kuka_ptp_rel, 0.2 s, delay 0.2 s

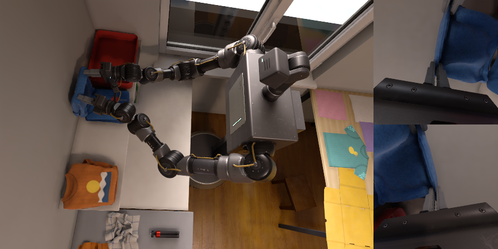R joints 39 7 -27 84 13 -34 -74, 799 -157 518, 99 10 -4, 4 0 100, 6. L joints 51 -1 -53 69 21 -33 -60, 799 -28 518, 96 -26 -5, -5 0 -100, 6. Torso joints 945. Base. Camera 443 387 1434, -12 -34 -93, -99 -4 14

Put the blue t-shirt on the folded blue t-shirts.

R: PTP_REL {A1 -2.96, A2 0.12, A3 1.22, A4 5.05, A5 -0.86, A6 -4.18, A7 -0.72}
R: GRIP(5.4)
L: PTP_REL {A1 -2.08, A2 0.94, A3 -0.38, A4 5.54, A5 0.90, A6 -5.38, A7 -1.28}
L: GRIP(6.1)
